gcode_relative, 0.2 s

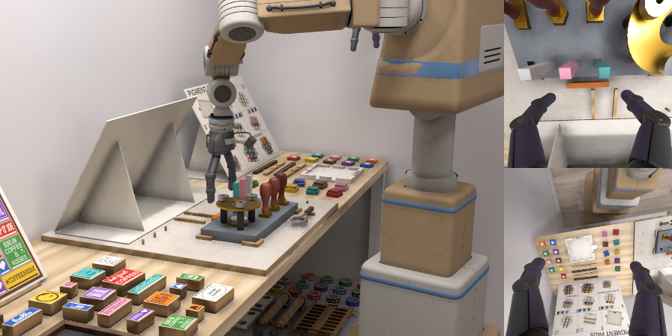R 287 -195 401, 0 0 -100, 0 100 0, 126, tips 0 -74 146, 0 74 147. L 392 342 82, 0 0 -100, -21 98 0, 100, tips 0 59 146, 0 -58 146. Base. Camera -598 1701 540, 54 -81 -23, -83 -56 1

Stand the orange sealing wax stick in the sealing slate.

T2 G91 G1 X-0.1 Y0.4 Z-13.5 A-0.1 B0.3 C0.0 S100.8
